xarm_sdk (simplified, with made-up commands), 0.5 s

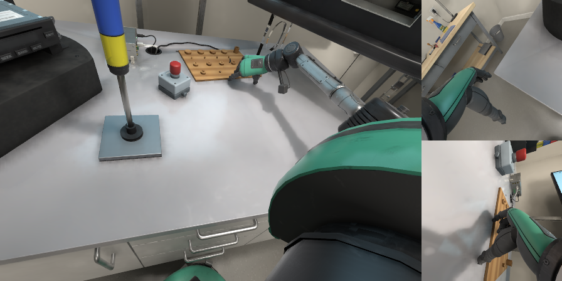R 559 -647 773, 45 -36 -82, 63 78 0, 66, tips 15 -12 123, 16 95 126, 6 44 75, -10 40 66, -21 40 59. L 448 330 847, -1 0 -100, -82 -57 1, 96, tips 15 12 123, 21 -106 124, 4 -106 125, -13 -107 122, -28 -104 102. Base. Head -42 38. Camera 180 -57 1165, 40 -53 -75, -64 -74 18
right.set_servo_cartesian([559.1, -647.4, 773.4, -179.8, 35.0, 141.3])
right.set_gripper_position(587)
right.move_thumb(14.9, -12.2, 123.0)
right.move_index(15.5, 94.7, 126.0)
right.move_middle(6.1, 43.6, 74.6)
right.move_ring(-9.8, 40.4, 66.3)
right.move_little(-21.0, 39.5, 59.3)
left.set_servo_cartesian([448.0, 329.7, 847.1, 179.3, 0.3, -55.2])
left.set_gripper_position(850)
left.move_thumb(15.1, 12.0, 123.1)
left.move_index(21.1, -105.7, 124.2)
left.move_middle(4.0, -106.2, 125.3)
left.move_ring(-12.5, -106.9, 121.5)
left.move_little(-28.1, -104.4, 102.2)
base.move(0.0, 0.0, 0.0)
head.move(-41.9, 37.9)

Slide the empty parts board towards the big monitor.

right.set_servo_cartesian([614.7, -624.5, 768.5, -179.4, 35.9, 122.3])
right.set_gripper_position(577)
right.move_thumb(14.9, -12.3, 122.4)
right.move_index(16.6, 92.9, 126.5)
right.move_middle(6.1, 43.6, 74.5)
right.move_ring(-9.9, 40.5, 66.2)
right.move_little(-21.6, 39.6, 58.9)
left.set_servo_cartesian([448.7, 329.3, 846.8, 179.3, 0.4, -55.2])
